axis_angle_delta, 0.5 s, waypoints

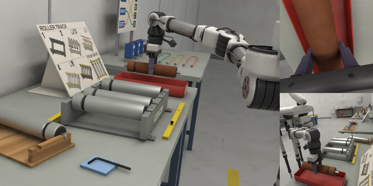R 663 -513 91, 0 -1 -100, -1 100 -1, 49. Base. Camera 353 880 377, 24 -93 -27, -96 -27 9

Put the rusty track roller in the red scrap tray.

position: -0.2 0.1 -5.5; rotation: -0.57 0.45 0.68 0.7; gripper: 3.9
base: 0.0 0.0 0.0
